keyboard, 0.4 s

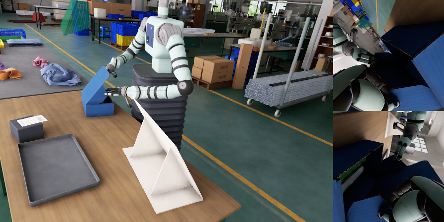R -404 515 1550, -72 54 -43, 41 -17 -90, 0, tips 13 32 103, 17 41 104, 5 42 104. L -312 521 1356, -95 16 -26, 26 1 -96, 0, tips 13 -31 104, 17 -40 105, 4 -40 103. Base. Camera 1462, 4 40 91, 100 -10 0

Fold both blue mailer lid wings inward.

R> d4 f6 w2 k1 j3 L> d3 f6 w1 k2 j5
